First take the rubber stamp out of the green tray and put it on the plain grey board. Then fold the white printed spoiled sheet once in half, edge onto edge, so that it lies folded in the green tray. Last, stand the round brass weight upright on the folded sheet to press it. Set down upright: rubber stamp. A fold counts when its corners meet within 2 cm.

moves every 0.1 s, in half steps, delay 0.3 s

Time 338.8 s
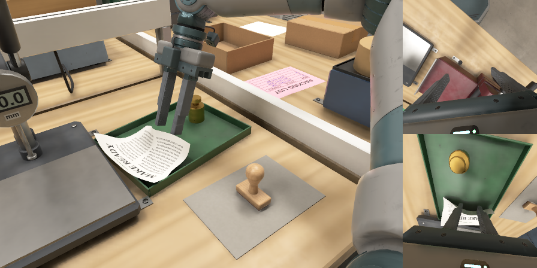C535 R481592386472591470568497427045e575525365 L383546260500600500482500402128e442515211

R517472517504502502505
R517470515504502502500
R515472513
R512480509502502502500
hold
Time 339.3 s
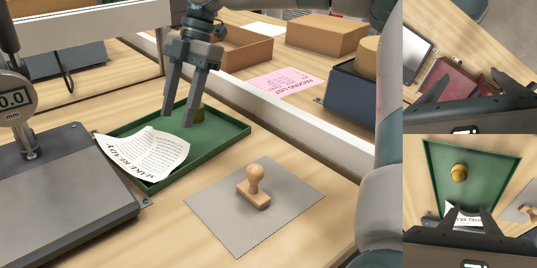C535 R484590390471591472567498426060e576524364 L383546261500600500482500402128e442515211

hold
hold
hold
R490496490504500496500
R479494483508500492500
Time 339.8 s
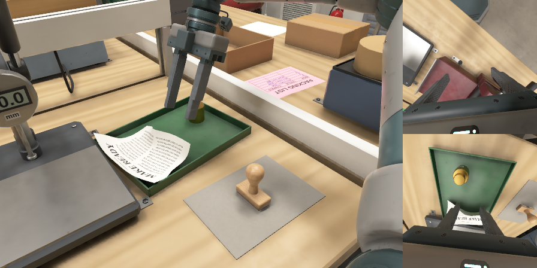C535 R486586392470591473567500425060e578523363 L383546260500600500482500402128e442515211

R465492474513500487500
R459492470515500483500e450474506
R455492466517500481500
R453492466517500481500
R453494466517500483500
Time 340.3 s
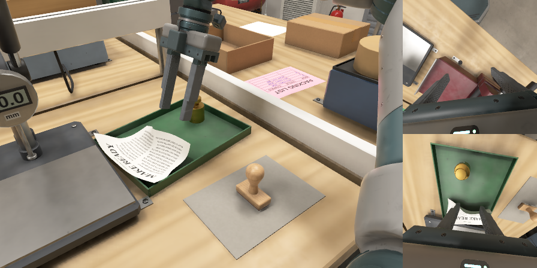C535 R483586390474594477567500425060e575520363 L383546260500600500482500402128e442515211

R452496464517500483500
R454502464517500485500
R454506464515500485500
R454510464515500485500
R454514464515500485500
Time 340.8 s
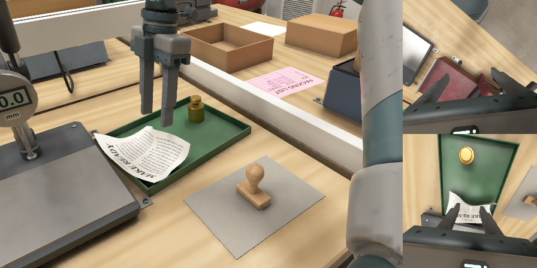C535 R473585384487598488567499425060e564513362 L383546261500600500482500402128e442514211

R456520464513498487500
R461528466511498488500
R473540475508500492500
R485550485
R496558492
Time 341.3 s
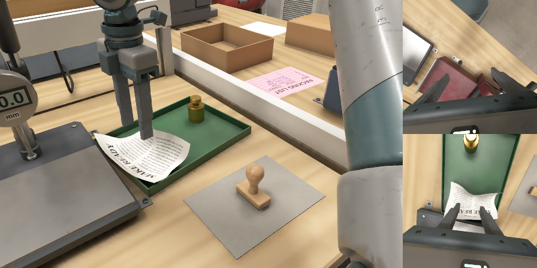C535 R464588377498600497567499426060e549504359 L383546260500600500482500402128e442514210

R500560496
R502556498
R502548498e489528520
R502532498
hold
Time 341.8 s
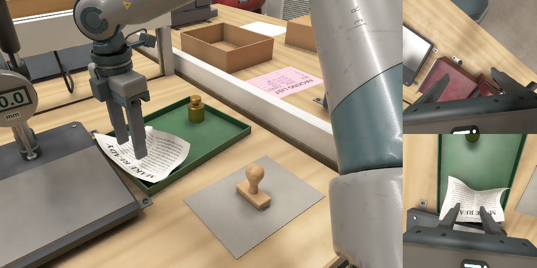C535 R462598375501600500567500425060e541503359 L383546261500600500482500402128e442514210

hold
hold
hold
hold
hold
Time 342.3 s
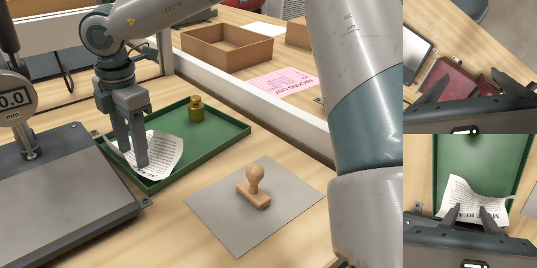C535 R462603375500600500567500425060e541506362 L383546260500600500482500402128e442514210

R510502504
R516502511
R523502517
R527502521
R529502523
R529502523
R529502523
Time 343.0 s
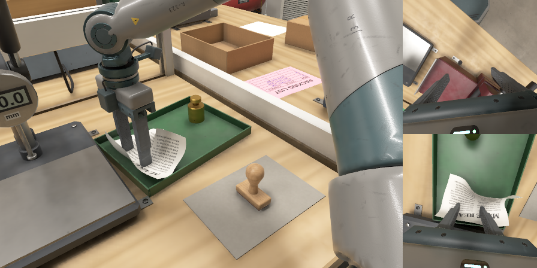C535 R463603377500600500567500425060e542507362 L383546260500600500482500402128e442514210

R529502523
R529502523
R529502523
R527500521
R525498519
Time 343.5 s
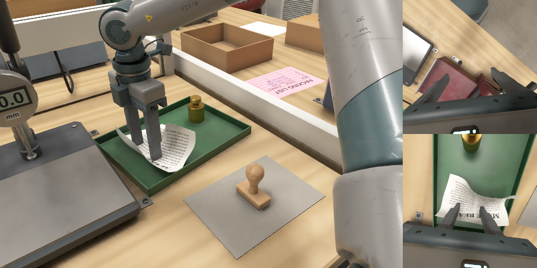C535 R468603381500600500567500425060e547508363 L383546260500600500482500402128e442514211

R519488515
R512478509
R506468502
R504462498
R502460498
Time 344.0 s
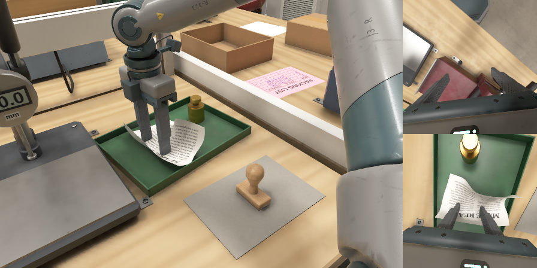C535 R472603385500600500567500425060e551509363 L383546261500600500482500402128e442514211

R502462498
R502462498
R504464498
R504462498
R502462498
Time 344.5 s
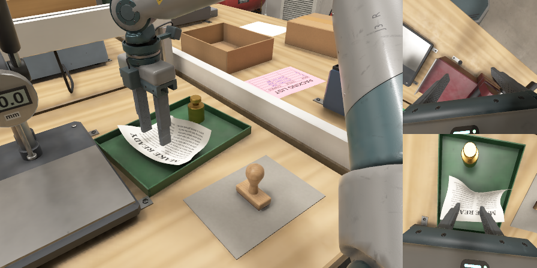C535 R473597386500600500567500425060e552507361 L383546260500600500482500402128e442514210

R502462498
R502464498
R502464498
R504466498
R504474498
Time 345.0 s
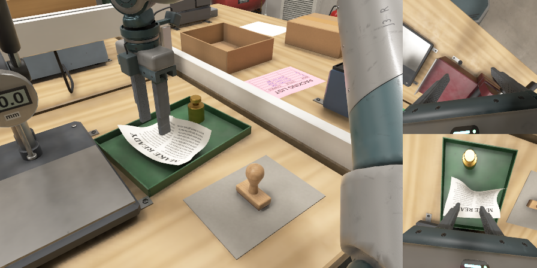C535 R473590386500600500567500425060e552504359 L383546260500600500482500402128e442514210

R502484498
hold
hold
hold
R514498511
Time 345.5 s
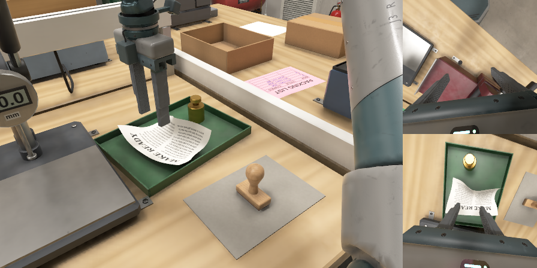C535 R473585386500600500567500425060e553502358 L383546260500600500482500402128e442514210

R527496525
R540496542
R548496552
R552496558
R553496560e525528515
R555496560
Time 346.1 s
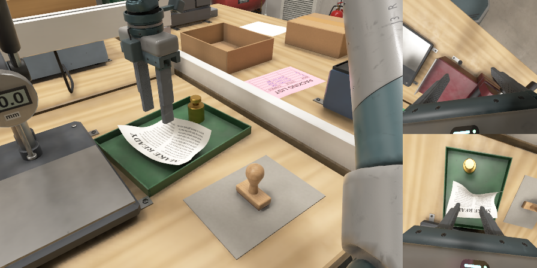C535 R476585389500600500567500425060e555503358 L383546260500600500482500402128e442514210

R557496561
R557496561
R556498558
R550512552
R542530544
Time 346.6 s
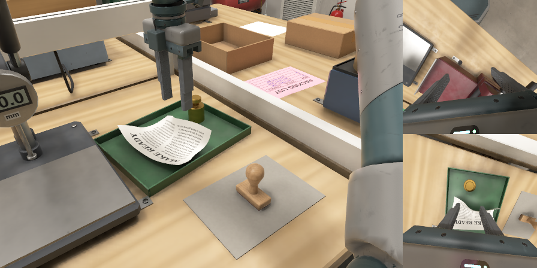C535 R486585401500600500567500425060e561508360 L383546260500600500482500402128e442514210

R529552529
R515566515500500500497
R506566504
R504558500
R502538498
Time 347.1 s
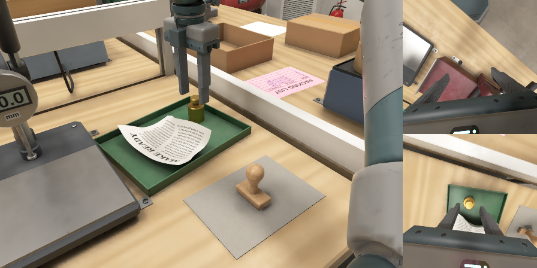C535 R495588411500600500567500425060e564512362 L383546260500600500482500402128e442514210

hold
hold
hold
hold
hold
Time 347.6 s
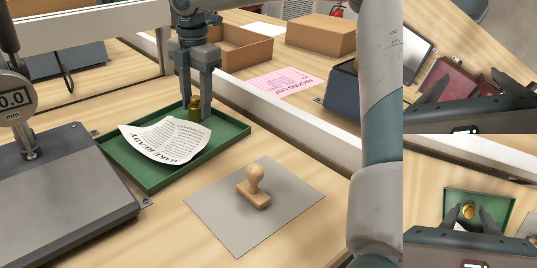C535 R495599412500600500567500425057e565516364 L383546261500600500482500402128e442514210

hold
R500498498500500500489
R500498500500500500468
hold
hold
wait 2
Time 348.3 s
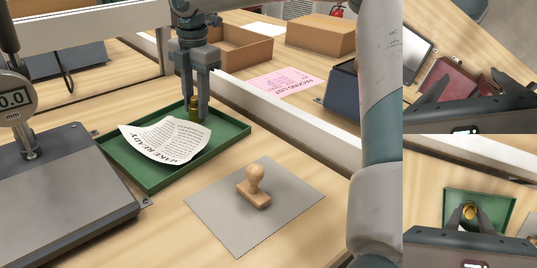C535 R495599412500600499567500425041e564516364 L383546260500600500482500402128e442514210

hold
R500478498
R500458498
R500430498
R500412496502500500500
R497404488
R487408477e487472485
R474430461e482476489
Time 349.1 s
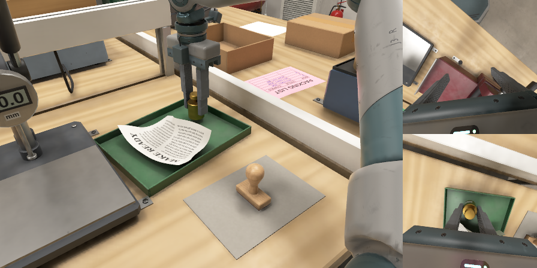C535 R495595413500600499567499425041e564515364 L383546261500600499482499402128e442514210

R460456444e478478491
R451476432
R445488426
R445492424
R445492424
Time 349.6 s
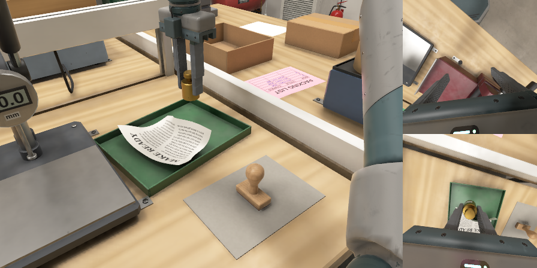C535 R490581407500600500567500425041e562508360 L383546261500600500482500402128e442514210

R445494424
R443494423
R443494423
R443496423
R445502424
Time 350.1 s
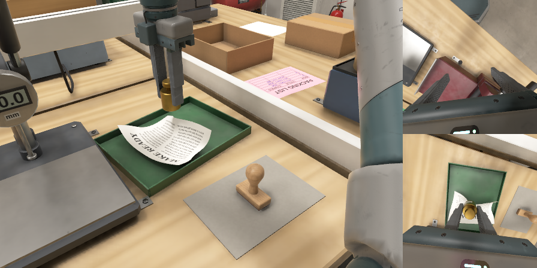C535 R480580393501600500567500425041e556502357 L383546261500600500482500402128e442514210

R447514428
R453532438
R462552452
R471568465e463522520
R483576477e469528525
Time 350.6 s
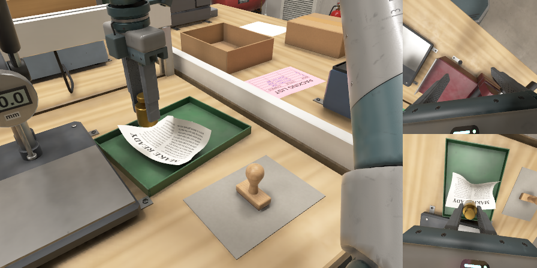C535 R469581380501600500567500425041e550498355 L383546261500600500482500402128e442514210

R491570486
R496558490
R498534494
R500516496
hold
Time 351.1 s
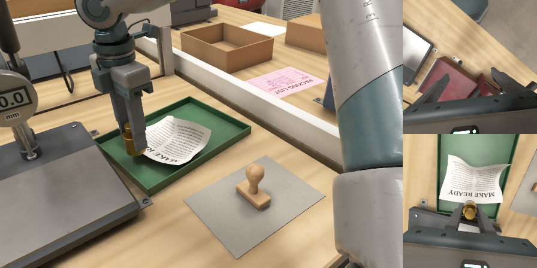C535 R464594374501600500567500425041e544501358 L383546261500600499482500402128e442514210

hold
hold
hold
hold
hold
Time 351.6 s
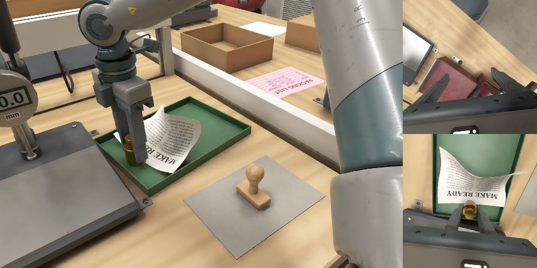C535 R463599373500600500567500425041e542502359 L383546261500600500482500402128e442514209

hold
hold
R502498496500500500516
hold
hold
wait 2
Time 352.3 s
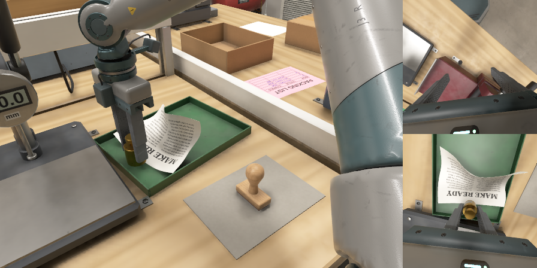C535 R463599373500600500567500425055e542503359 L383546261500600500482500402128e442514210

hold
R502480498
R502460498
R502434498
R502418498
R506408502
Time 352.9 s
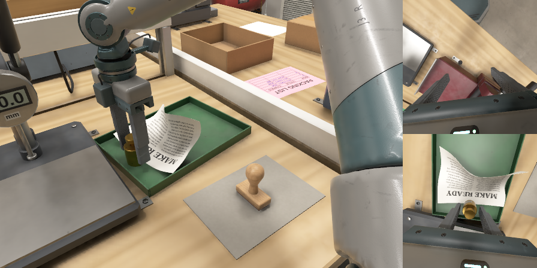C535 R463598373500600500567500425057e542502359 L383546261500600500482500402128e442514210

R514410509500500500504
R529428521496498504500
R546450538494500508503
R560472551492500510500
R566486557489500512504
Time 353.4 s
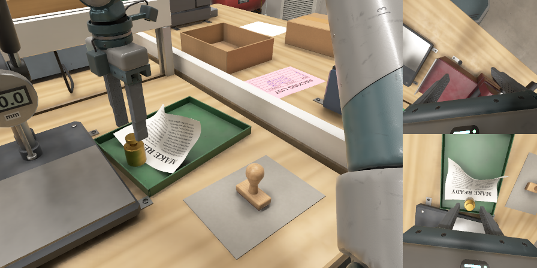C535 R464583374500600500567500425061e545498355 L383546260500600500482500402128e442514210

R568492557489500512500
R568494557489500512504
R568496557489500512500e563556521
R568496557489500512500
R560496553492500510500
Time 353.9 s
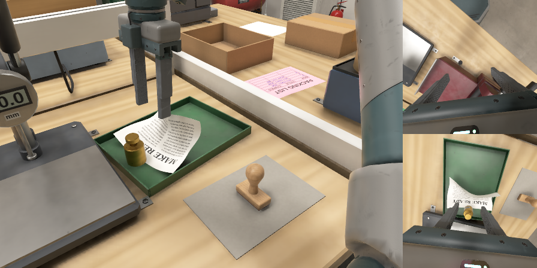C535 R475579384493600493567500426072e558503358 L383546261500600500482500402128e442514210

R550498542494500508500
R535496528496500504500
R519496513498500502503
hold
hold
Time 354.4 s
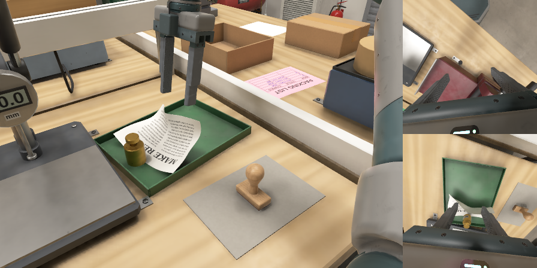C535 R486578395485598487567500426072e570512361 L383546261500600500482500402128e442514210

R502498498
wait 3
R502506496498504496500
R502514496496508494497
R502522494494512490500
R500526494495512488500
R502526492493514488500
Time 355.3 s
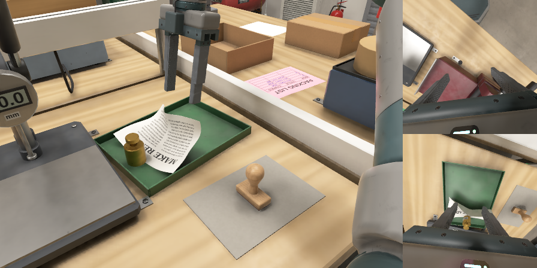C535 R488578396485598486566499425075e571514361 L383546261500600500482500402128e442514210

R500526492493514488500
R502526492493514488500
R500526492495514488500
R496522490496510490500
R493518486498508492500
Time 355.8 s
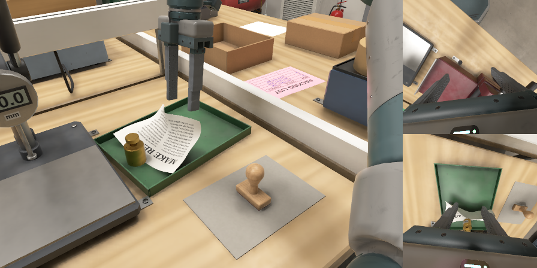C535 R488583395491598483560491420072e567513362 L383546260500600500482500402128e442514210

R487512483502502494500
R485506481504500494500
R481502481508496496500
R481502479508492498500
R481502479510490500500
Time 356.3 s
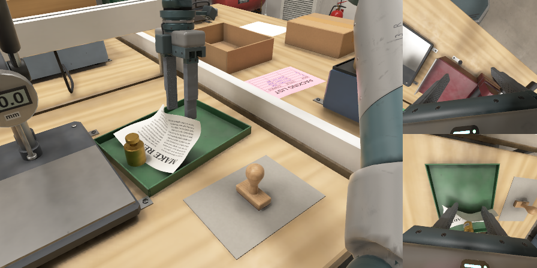C535 R487588393497598481553485417072e562513363 L383546261500600500482500402128e442514210

R481502479510488500500
R481502481508488500500
R479502481508488500500
R479502481506488502500
R481502479506488504500
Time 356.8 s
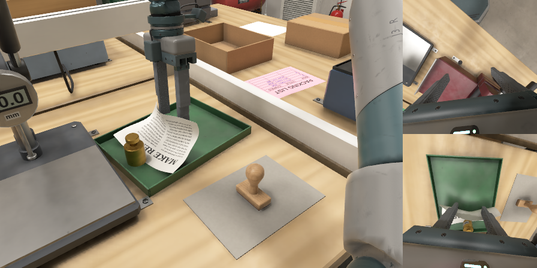C535 R482589390500599487558489419072e559510362 L383546260500600500482500402128e442514210

R481502479506490504500
R481502481504490504500e494508506
R487500485e494510508
hold
hold
